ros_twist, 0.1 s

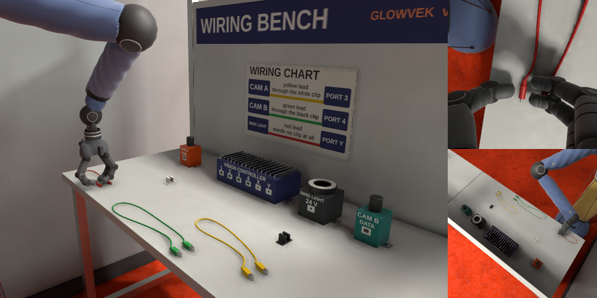R 556 -137 14, 0 0 -100, 98 19 0, 21, tips 0 -23 159, 15 21 160, -15 21 160. Base. Camera 89 -1410 518, 63 73 -28, 76 -65 1

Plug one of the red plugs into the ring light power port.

twist: {linear: {x: -0.030, y: 0.004, z: -0.025}, angular: {x: 0.00, y: 0.00, z: 0.00}}
gripper: {position: 0.022}
thumb: {thumb_x: 0.000, thumb_y: 0.000, thumb_z: 0.000}
index: {index_x: 0.000, index_y: 0.000, index_z: 0.000}
middle: {middle_x: 0.000, middle_y: 0.000, middle_z: 0.000}
cmd_vel: {linear: {x: 0.000, y: 0.000}, angular: {z: 0.00}}
